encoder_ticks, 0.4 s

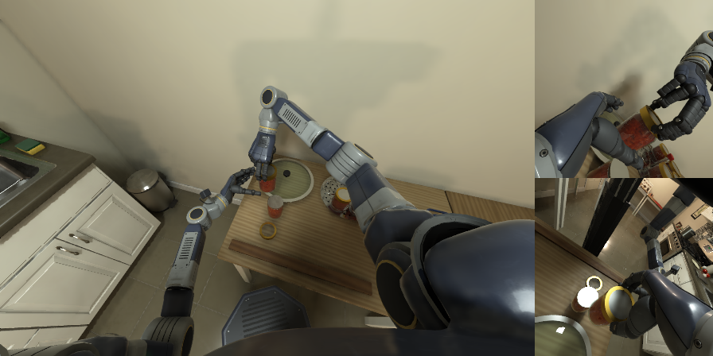R joints 13 72 -59 44 88 -115 -114, 519 -112 247, 0 0 -100, -83 55 0, 63, tips 14 8 124, 24 86 125, 6 85 126, -10 43 56, -22 42 51. L joints -9 9 -4 74 94 -40 -9, 519 -66 194, 0 -100 -7, -100 0 0, 96, tips 15 12 123, 21 -106 124, 4 -106 125, -12 -107 121, -27 -103 103. Torso joints 690. Base. Camera 109 -17 743, 60 -14 -79, -23 -97 0
2200,2871,1380,2543,3054,738,752,63,14,8,124,24,86,125,6,85,126,-10,43,56,-22,42,51,1951,2154,2000,2888,3118,1590,1943,96,15,12,123,21,-106,124,4,-106,125,-12,-107,121,-27,-103,103,690,0,0,2048

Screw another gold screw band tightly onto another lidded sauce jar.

2197,2883,1365,2536,3068,734,740,48,17,44,117,22,68,124,7,69,122,-10,42,56,-22,42,51,1870,2187,1967,2844,3173,1698,1906,96,15,12,123,21,-105,124,4,-106,125,-12,-107,121,-28,-104,102,689,0,0,2048
